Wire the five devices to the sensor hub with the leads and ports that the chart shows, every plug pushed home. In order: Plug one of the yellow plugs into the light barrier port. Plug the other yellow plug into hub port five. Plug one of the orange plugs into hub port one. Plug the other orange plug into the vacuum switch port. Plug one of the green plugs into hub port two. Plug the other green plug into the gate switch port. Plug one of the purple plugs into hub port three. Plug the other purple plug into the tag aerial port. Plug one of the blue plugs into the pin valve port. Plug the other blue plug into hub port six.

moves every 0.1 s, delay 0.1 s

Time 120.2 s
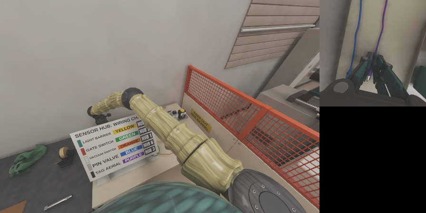C540 R382698405518598507537500407014e465580358

R503476500e508480506
R506460501500502500500e511467508
R509449500500503500500e515458509
R514442502500504500500
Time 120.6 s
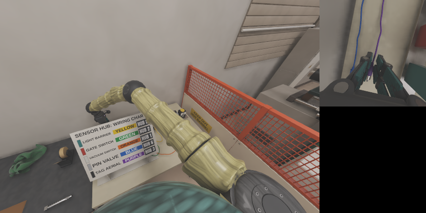C540 R384683405518598507535501406014e470566361

R520444500499506499500
R528446500499508499500
R535451499499510500500e535451509
R541455499499512500500e540455510
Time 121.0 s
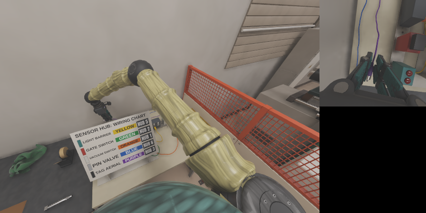C540 R395661405518598506524501403014e482544364

R545458499499513499500e541457507
R547462497498515499500
R549465496498516499500
R551470494498517499500
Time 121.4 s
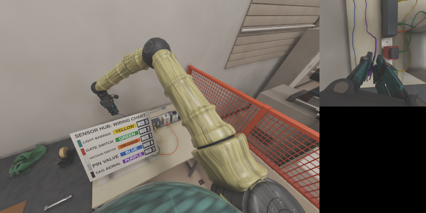C540 R415644404519598501503500400014e500525366

R553474491498519499500e546468501
R554480489497521500500
R554486488496522500500
R553493485496523500500
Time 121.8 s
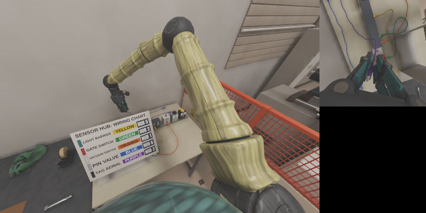C540 R435636400518598494478498402014e515514366

R553497484496524500500
R552501483496525501500e548486498
R551505482496526502500e550490498
R549512482496525502500e545493498
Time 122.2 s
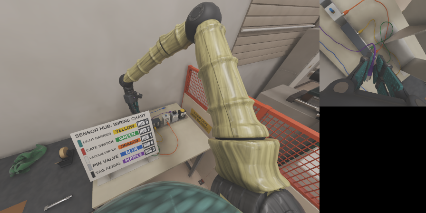C540 R460636391511598483442492419014e541505364

R546520483497525501500e538497498
R537533484497523501500
R527544485498521501500
R516552489499518501500
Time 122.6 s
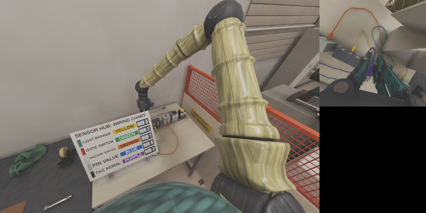C540 R476649384501597477418488444014e552506365

R507556492500514500500e486524516
R502558493500510500500e480530518
R500556494501508500500e477530516
R499549496
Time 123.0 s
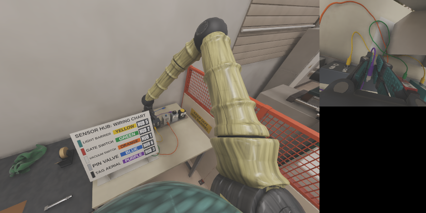C540 R478674381498597477410488459014e544518372

R498540498501502501500
R497529499
R498519499500500500500
R499509500
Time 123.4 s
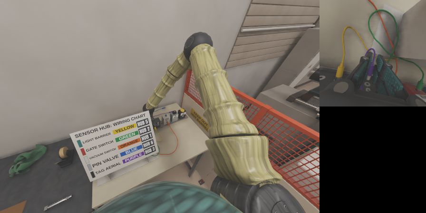C540 R477687380497597477409488460014e538527376

hold
hold
hold
hold
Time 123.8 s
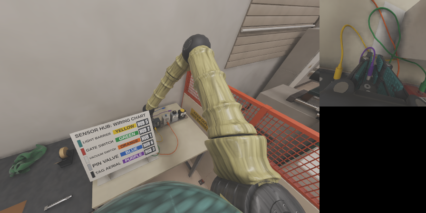C540 R477688381497597477409488460014e538528376

hold
hold
hold
hold
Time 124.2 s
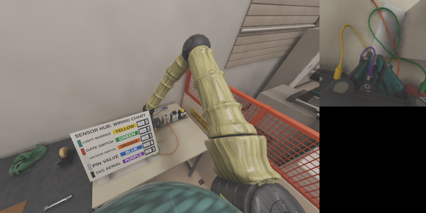C540 R477688381497597477409488460014e538528376

hold
hold
hold
hold
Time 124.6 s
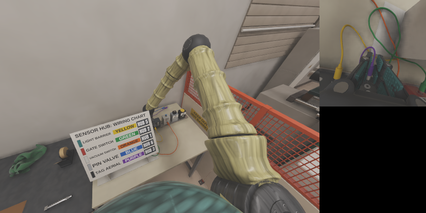C540 R477688381497597477409488460014e538528376

hold
hold
hold
hold
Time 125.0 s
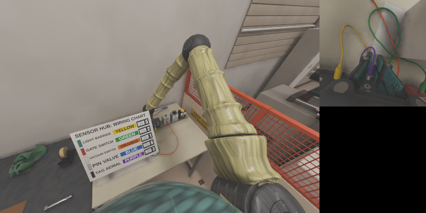C540 R477688381497597477409488460014e538528376

hold
hold
hold
hold
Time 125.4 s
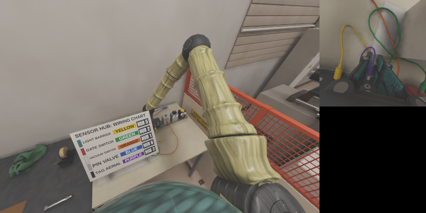C540 R477688381497597477409488460014e538528376

hold
hold
hold
hold
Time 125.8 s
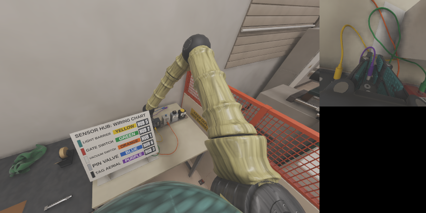C540 R477688381497597477409488460014e538528376

hold
hold
hold
hold
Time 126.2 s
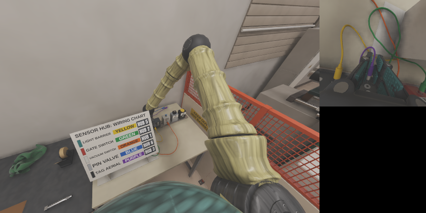C540 R477688381497597477409488460014e538528376

hold
hold
hold
hold
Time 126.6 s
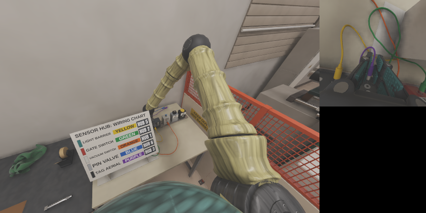C540 R477688381497597477409488460014e538528376

hold
R499499500
R497499501
R495500503
R495500504
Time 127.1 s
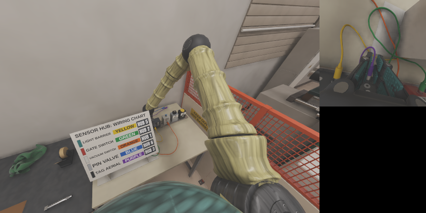C540 R476688381497597477409488460014e537528376

R496499504
R497499504
R497500505
R497500505
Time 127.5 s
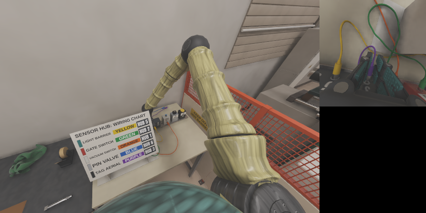C540 R475688383497597477409488460014e537529377

R497500505
R497500506
R497500507
R496500508
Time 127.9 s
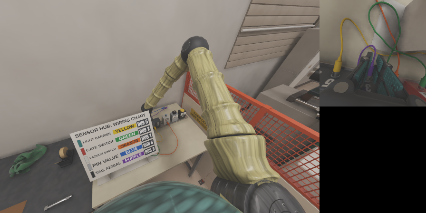C540 R474687384497597477409488460014e537530377

R496500510
R495500511
R496500509
R499500500
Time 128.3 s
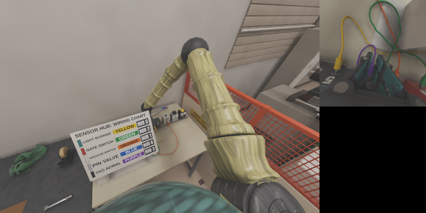C540 R473687386498597475409488460014e537531378

hold
hold
R499500501
hold
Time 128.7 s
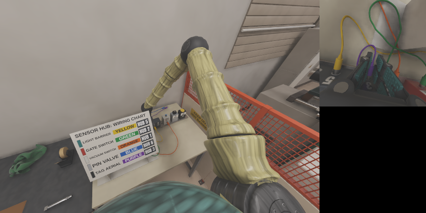C540 R474688385497597477409488461014e536530377

hold
R499500501500500500510
R499499501500500500509
hold
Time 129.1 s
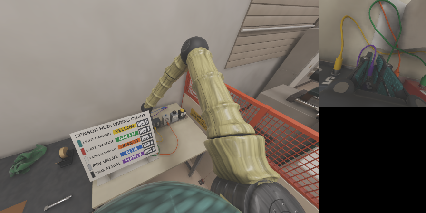C540 R474688385497597477409488460018e536530377

R500500500
R501496500
R501486501
R502473504
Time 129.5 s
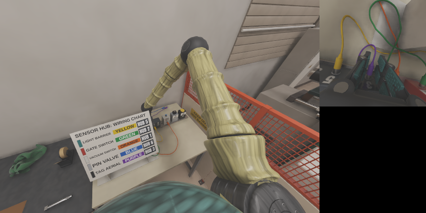C540 R474686385497597477409488460023e537528376

R504460507500502500500
R506452511501505501503e526470487
R508449517501510501500e529469485
R512454524501514501500e528473485
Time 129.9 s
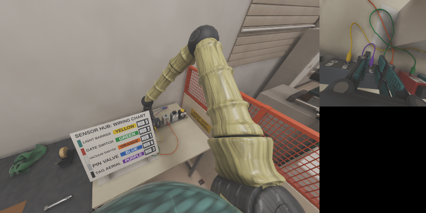C540 R476669390495598478407487465026e547516371

R516465534502519501500e526482489
R520479540502522500504e523491494
R524490544501522500500
R525497546501522501500
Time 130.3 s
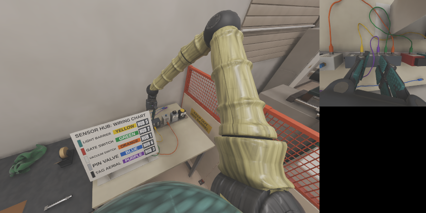C540 R483656405489598483401487493030e558511367

R525501546502523501500
R525502546502523500505
R525502545502522500500
R525502545503522500500e507509504
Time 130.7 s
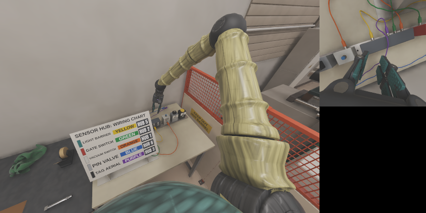C540 R494656424483598490404486526035e561514368

R526503546503522500500
R525506546502522500504
R523511546502522500500
R521518544503521501503
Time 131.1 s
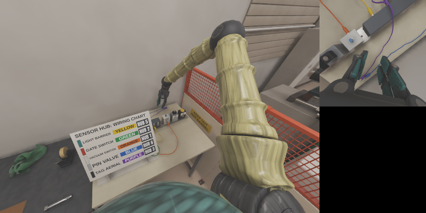C540 R505658444481598498418485555039e562520372

R520525542503519501500
R518532539503517501500
R514537536503515501500
R511537531503513501500e495538514
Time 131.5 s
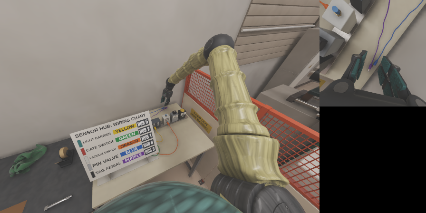C540 R514670462481598507436482575042e559534378

R507533524502510501500
R506526517502507501503
R503518511502504500503
R501511506502503500500
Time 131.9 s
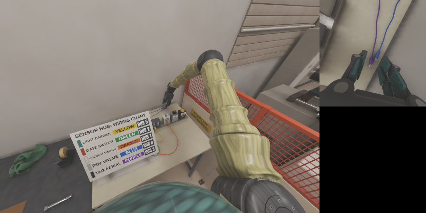C540 R518682471481598510446480582042e558544381

R499504502
hold
hold
hold
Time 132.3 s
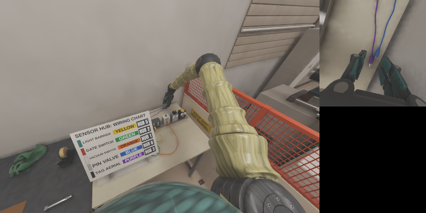C540 R518685473481597513449479583045e558547382

hold
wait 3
R499498499
hold
hold
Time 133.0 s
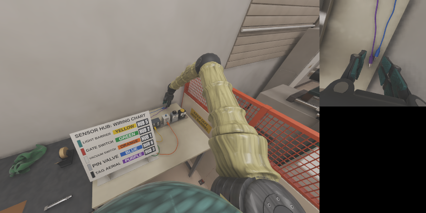C540 R518684473481597513449479583045e558547382

hold
R506505505501501498491
R512512512502503496481
R515517516502505494500
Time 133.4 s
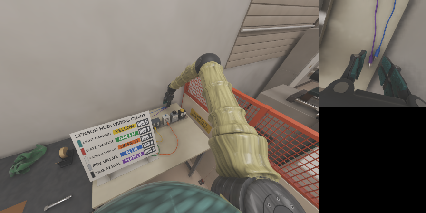C540 R520686475483598514449479584037e556549383

R515519516502505494495
R509520512502503496500
R505520507501502497500
R500516504
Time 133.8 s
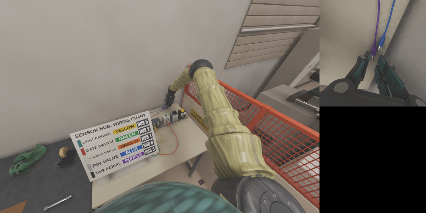C540 R525695481490598516453481586023e550558384

R499512502
R499506501501500500500
hold
hold
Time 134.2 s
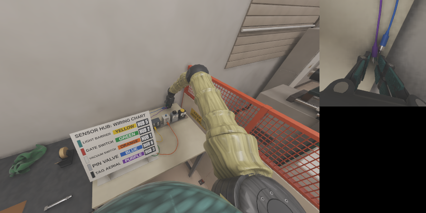C540 R525699482491598517453481586023e549561385

R499499499500500500477
hold
R500499500
R500499500
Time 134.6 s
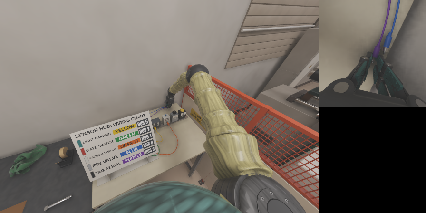C540 R525699482491598517453481586015e549561385

R500499499
R502498493497499498500
R504497488494499496500
R505498484491499495500
